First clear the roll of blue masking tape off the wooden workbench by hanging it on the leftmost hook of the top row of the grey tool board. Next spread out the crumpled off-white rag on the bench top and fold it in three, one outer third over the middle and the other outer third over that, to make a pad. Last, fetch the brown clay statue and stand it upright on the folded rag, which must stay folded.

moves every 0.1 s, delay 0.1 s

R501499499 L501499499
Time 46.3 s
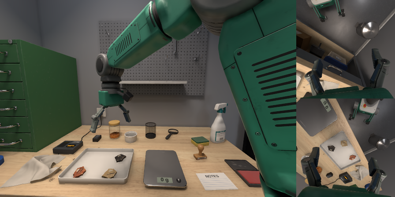C508 R467539345498600500429499429116e530467290 L385578281500600501430500429116e421480216 E455507

R501497499 L501497499
R501494499e497497502 L501494499e498497502
R500489499e497491502 L500489499e498492502
R500484498e497486503 L500485499e498487502
R501481498e498483503 L501481499e498484502
R501477499e498481502 L501476499e499481501
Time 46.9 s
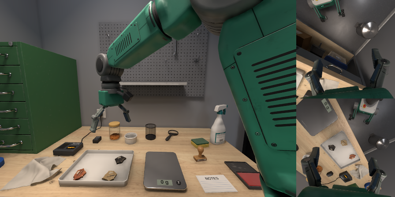C508 R467539345499600500429499429116e530466290 L385578281500600501430500429116e421478216 E455507

R501473499e498480502 L501472499e499479500
R501472499e498479502 L500472499e499479500
R500475499e498479502 L500476499e498480502
R500477499e497480503 L500478499e498481503
R500478499e497480503 L501479499e498481502
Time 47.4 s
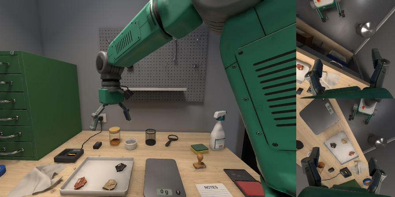C508 R467537345498600500429499429116e530466290 L385576281500600501430500429116e422478216 E455507

R501477499e498480502 L501477499e498481502
R501476499e498480502 L501476499e498480501
R501478499e497480502 L501478499e498481502
R500478499e497480503 L500477499e498481502
R500478499e497480503 L500478499e498481502
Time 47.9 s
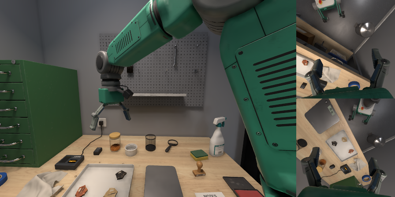C508 R467537345498600500429499429116e530467290 L385576281500600501430500429116e422479216 E455507

R501478498e498480503 L500479499e498481502
R501477498e498480502 L501478498e498481502
R501478499e497480502 L501478498e499481502
R501477499e497480502 L501477499e499481502
R501479499e497480503 L501478499e498481503
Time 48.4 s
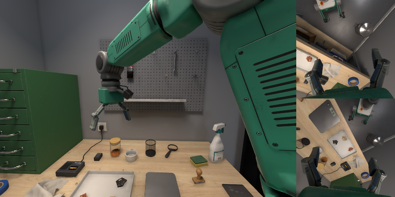C508 R467537345498600500429499429116e530467290 L385576280500600501430500429116e422479216 E455507

R500478499e497480503 L501478499e498481502
R500478499e497480503 L501478499e498481502
R501476498e498480503 L500477499e498481502
R501477498e498480502 L500477499e498481502
R501478499e497480502 L501478499e498481502
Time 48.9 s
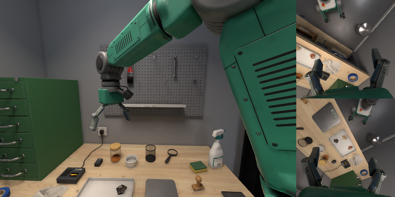C508 R467537345499600500429499429116e531466290 L385576281500600501430500429116e422478216 E455507

R501478499e497480503 L501478499e498481502
R501478499e497480503 L501478498e498481502
R501478498e497480503 L500478498e498481502
R501480498e497480503 L501480499e497482503
R500483498e496480504 L501483499e496483504
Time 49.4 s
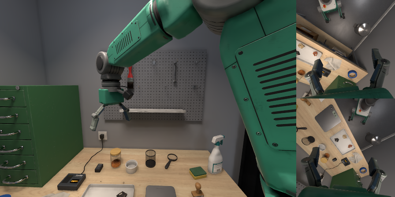C508 R467537345499600500429499429116e531465290 L385576280500600501430500429116e422478216 E455507

R500488499e496486504 L501488499e497488504
R501493499e497494503 L500493499
hold
hold
hold
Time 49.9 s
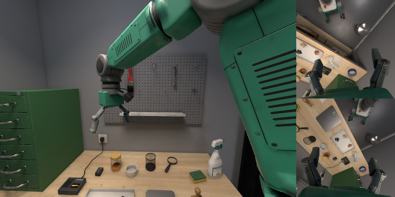C508 R467539345499600500429499429116e530467290 L385578281500600500430500429116e422480216 E455507

hold
hold
B501502497
B504506489
B509513478
B514520466
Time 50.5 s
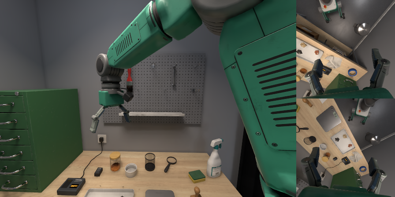C508 R467539345498600500429498429116e529467289 L385578281499600500430500429116e419480216 E455507

B519526454
B524531444
B527535436
B530538429
B533540424
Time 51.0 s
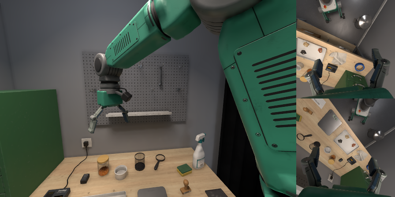C508 R466539344498600500429499429116e528467288 L384578280500600501430500429116e417480217 E455507

B534542421
B534543419
B534542421
B533540425
B530538430
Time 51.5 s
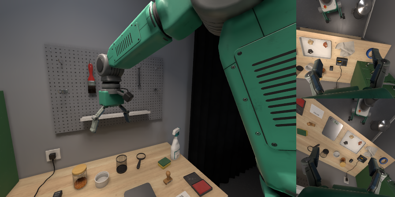C508 R467539345498600500429499429116e530467290 L386578281500600500430500429116e419480219 E455507

B527535436
B523530444
B519525455
B514519466
B509512478
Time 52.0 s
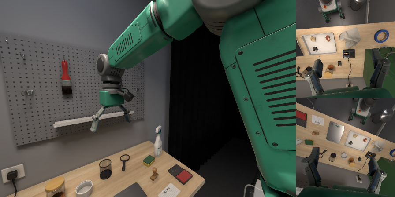C508 R468539345499600500429499429116e532467291 L386578281500600500430500429116e423480217 E455507

B504505490
hold
hold
hold
hold
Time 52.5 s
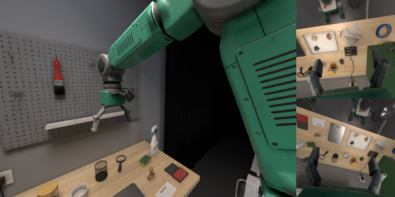C508 R468539345498600500429499429116e531467291 L386578281500600501430500429116e422479217 E455507

hold
hold
hold
hold
hold
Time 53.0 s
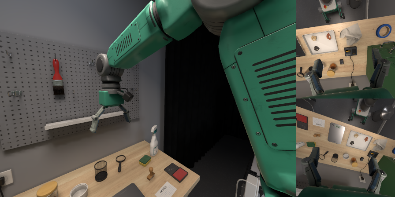C508 R467539345499600500429499429116e530467290 L385578281500600501430500429116e422480216 E455507

hold
R498503497501497501494 L495505493501500501496
R496507495501493503482 L489511485502501502488
R492512493502489505500 L482519475503501503500
R490516493502485506473 L476523468504502504480
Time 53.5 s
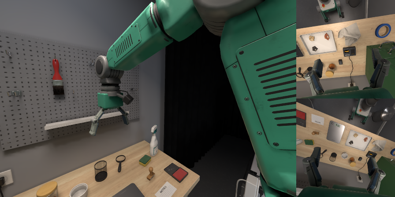C508 R465542343495600501436497423098e532467291 L381583275497600503429500430111e419479213 E455507

R489519492502483506500 L473526464505502504500
R489520493502483507486 L471526463505502505491
R488520493503483508500 L472525463505501505500
R488520493503483508486 L474524464505502505491
R488520492503482507500 L475525463505502505500
